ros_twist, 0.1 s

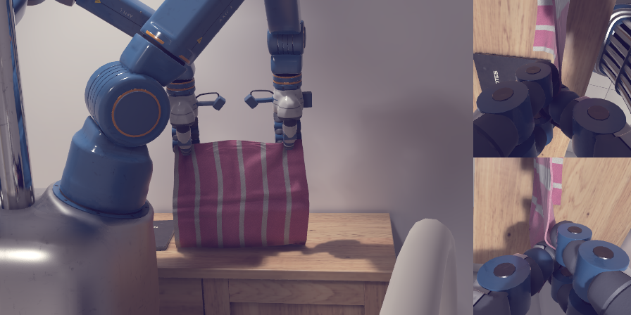R 436 -381 253, 19 4 -98, 96 20 20, 0, tips 0 -5 116, 17 8 120, -18 6 119. L 391 -167 252, 19 3 -98, -96 -20 -20, 0, tips 0 4 115, 20 -5 118, -18 -6 119. Camera -969 -538 496, 96 19 -19, 18 -98 -5

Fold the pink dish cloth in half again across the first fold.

right_twist: {linear: {x: 0.147, y: 0.071, z: 0.139}, angular: {x: -0.06, y: 0.17, z: 0.73}}
right_gripper: {position: 0.000}
right_thumb: {thumb_x: 0.000, thumb_y: 0.000, thumb_z: 0.000}
right_index: {index_x: 0.000, index_y: 0.000, index_z: 0.000}
right_middle: {middle_x: 0.000, middle_y: 0.000, middle_z: 0.000}
left_twist: {linear: {x: -0.002, y: 0.017, z: 0.142}, angular: {x: -0.06, y: 0.17, z: 0.64}}
left_gripper: {position: 0.000}
left_thumb: {thumb_x: 0.000, thumb_y: 0.000, thumb_z: 0.000}
left_index: {index_x: 0.000, index_y: 0.000, index_z: 0.000}
left_middle: {middle_x: 0.000, middle_y: 0.000, middle_z: 0.000}
